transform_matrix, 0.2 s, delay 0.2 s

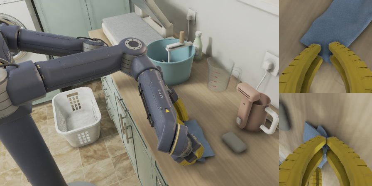R 541 -518 31, 51 12 -85, -86 12 -49, 0. L 612 -362 20, 25 -53 -81, -91 -42 0, 16. Camera 161 -880 740, 36 69 -63, 86 -51 -7
right matrix: -0.047 -0.861 0.507 0.541 -0.986 0.122 0.116 -0.518 -0.162 -0.494 -0.854 0.031; gripper: 0.000
left matrix: 0.340 -0.908 0.246 0.612 -0.735 -0.419 -0.533 -0.362 0.587 0.001 -0.810 0.020; gripper: 0.016

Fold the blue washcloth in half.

right matrix: 0.110 -0.867 0.485 0.567 -0.980 -0.013 0.199 -0.453 -0.166 -0.497 -0.852 0.032
left matrix: 0.450 -0.832 0.323 0.614 -0.676 -0.554 -0.485 -0.286 0.583 -0.001 -0.813 0.018; gripper: 0.015
